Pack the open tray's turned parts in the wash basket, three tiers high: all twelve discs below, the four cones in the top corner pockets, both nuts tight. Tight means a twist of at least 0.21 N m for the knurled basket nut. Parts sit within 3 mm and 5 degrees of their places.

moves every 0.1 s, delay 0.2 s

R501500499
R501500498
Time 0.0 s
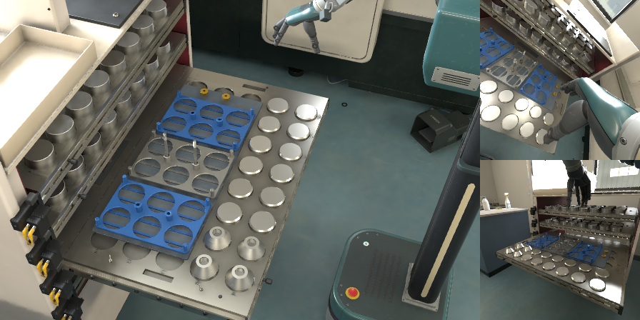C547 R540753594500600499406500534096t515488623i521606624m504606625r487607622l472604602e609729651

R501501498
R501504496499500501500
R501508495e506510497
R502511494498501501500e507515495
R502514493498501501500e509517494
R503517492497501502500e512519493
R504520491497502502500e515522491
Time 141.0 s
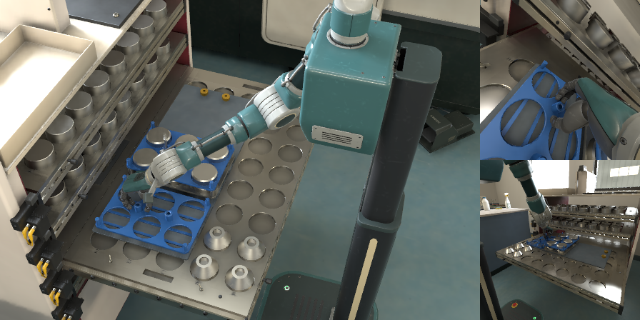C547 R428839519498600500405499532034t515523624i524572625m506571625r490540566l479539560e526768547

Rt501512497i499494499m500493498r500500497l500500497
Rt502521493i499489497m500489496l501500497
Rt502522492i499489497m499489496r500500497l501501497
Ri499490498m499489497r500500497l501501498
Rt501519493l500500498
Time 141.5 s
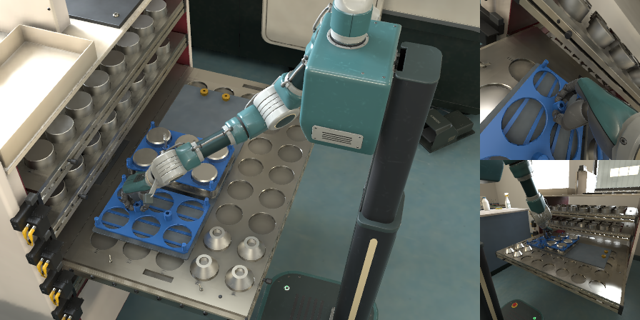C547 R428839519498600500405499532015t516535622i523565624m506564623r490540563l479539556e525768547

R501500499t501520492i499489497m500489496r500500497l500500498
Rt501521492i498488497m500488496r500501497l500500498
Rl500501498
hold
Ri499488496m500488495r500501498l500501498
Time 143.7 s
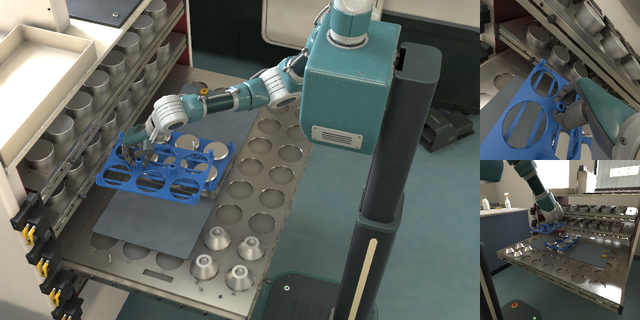C547 R433803532502600499405502532013t515534623i524562625m505562624r490542556l478541551e528765564

R514493540499500498500e516492527
R514495540500500498500e517491527
R514497539500500498500
R514498535499500498500
R512499530
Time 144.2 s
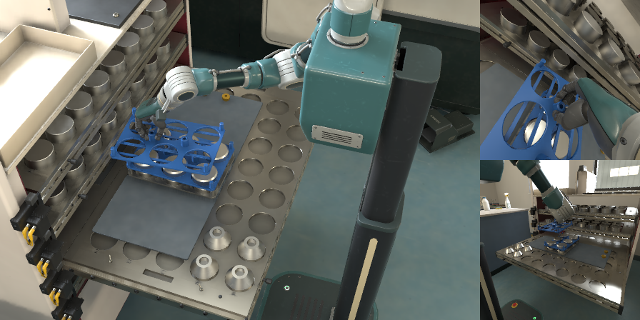C547 R440799553505600498405505531013t515534623i524562625m505563624r490542556l478541551e537761578

R510501525500500498500
R506504517
R504505510
R503504504
hold
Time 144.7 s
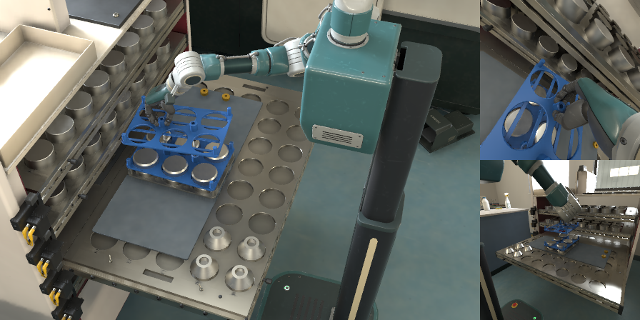C547 R445801566507600497405507531013t515534623i524562625m505563624r490542556l478541551e544758586

hold
hold
hold
Rt504523491i497490497m500487495r500501500
hold
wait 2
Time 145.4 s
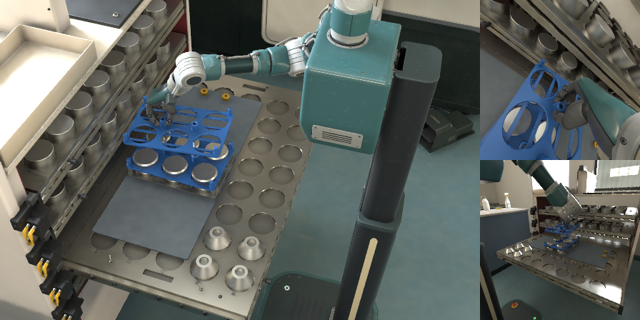C547 R446801567507600497405507531013t515534623i524562625m505562624r490542556l478541551e545758587

R501502498501505501500
R501506497501509501500
R502507496501508501500
R501505498501505501500t500524490m500489494
R501504499
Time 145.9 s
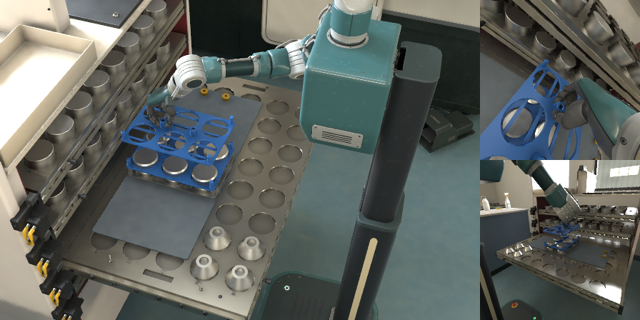C547 R446803567506600497407506537014t517534623i522563625m505562624r490543556l478541551e546759585

R501504499
R501504499
R501505499
R501505499
R501506499
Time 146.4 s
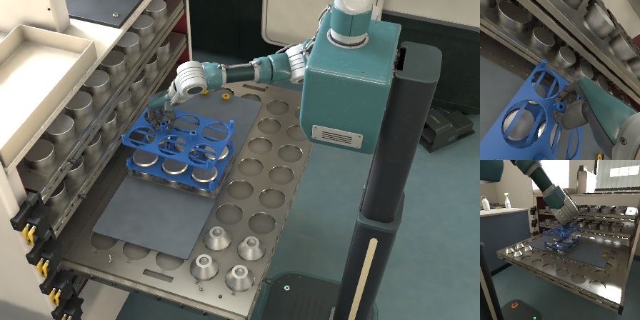C547 R446806567504600498409505541014t516534623i522563625m505562624r490543556l478541551e546761583

hold
hold
Rt501522491m500487494
hold
hold
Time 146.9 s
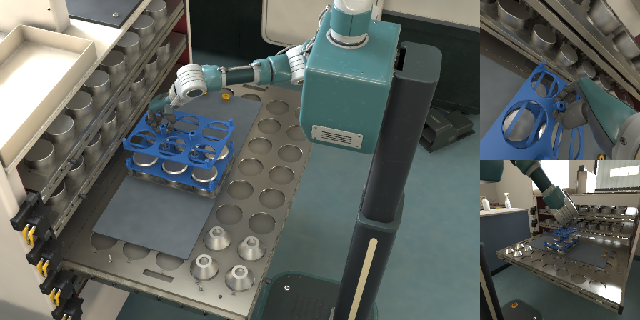C547 R446808567505600498409505541013t516535623i523563625m505563624r490543556l478541551e546761583

R501497498
R501495498
R501495498500498500500
R501496499500497500500
R501498499500496500500
R501498498500495500500
R500499498500495500500
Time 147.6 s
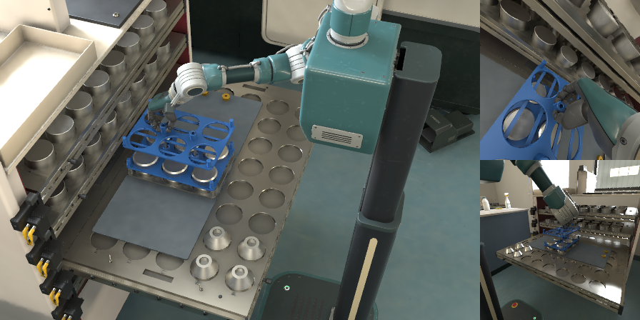C547 R446807567505600498408505539014t516535623i523563625m505563624r490543556l478541551e546761583

hold
R501500499500500500500
R501501499500503500500
R501502499
R501502499
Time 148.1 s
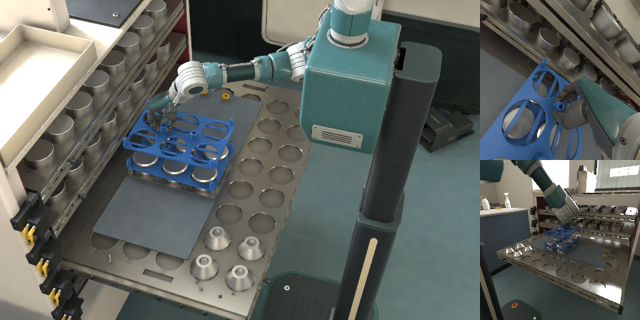C547 R446807567505600498406505534014t516534623i522563625m505563624r490543556l478541551e547760584

hold
hold
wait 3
R500506498
R500514498
R501518498t500522490
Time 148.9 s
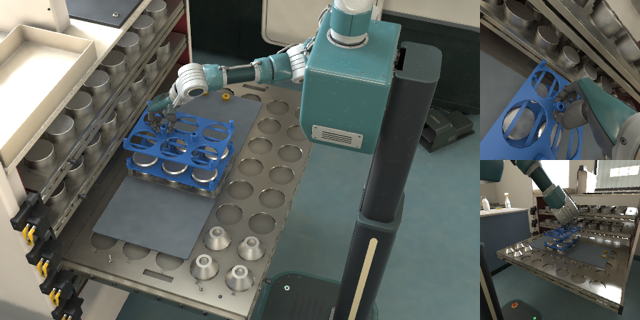C547 R446808567504600498407505536014t516534623i522563625m505563624r490543556l478541551e547761583

R501518498
R501518498
R501517498500500499500
R501513499
R501509499500500500500t500517494i499492497m500490496e499499500
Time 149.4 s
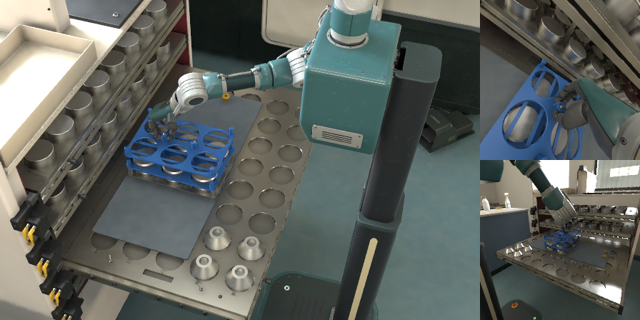C547 R446817567504600498407505537014t515534623i522563625m505563624r490543556l478541551e547762581

Rt500506498i500497499m500497499e499499502
Rt500499500i500501500m500501500
Ri500502500
Rt500499500i500502500m500502500
R501500499t500498500i500502500m500502500
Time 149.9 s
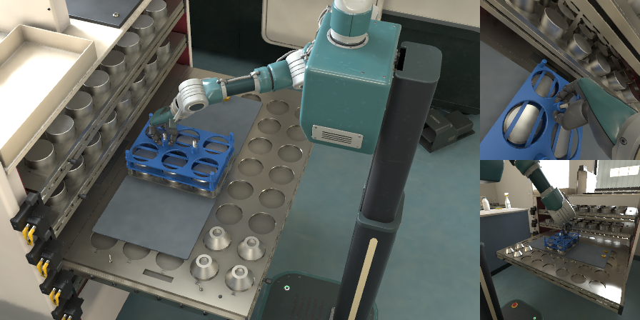C547 R446821567505600498407505537016t515533623i523563625m505564624r490543556l478541551e547763580

Rt500493500i500506500m500506500r500499501l500499501
Rt500487500i500513500m501513500r500500503l501498503
Rt500485501i501518500m501513501r500499504l501498505
Ri501517500m501508501r500497504
Rt500494501i501513500r500498505
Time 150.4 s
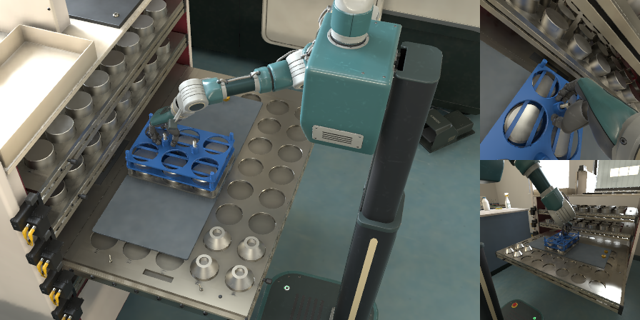C547 R446821566505600498407505537036t515523623i523573625m506574625r490542558l478540553e547763580

Ri501508500r500499505l500500502
Ri500503500m500502500
Ri500500501r500500502l500500502
R500500499i500498501m500503501r500500501
Ri500496501r500500501l501500502
